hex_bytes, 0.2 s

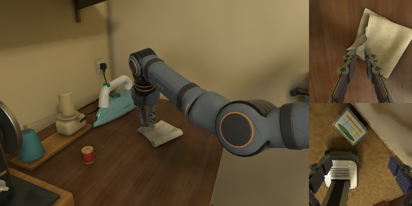R 592 427 723, 0 100 0, 93 0 37, 106. L -20 349 657, 3 94 33, 89 12 -44, 17. Camera 406, 0 40 92, 100 -1 0

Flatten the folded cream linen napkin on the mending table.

8008008008008008000017CF816898800800800B2B
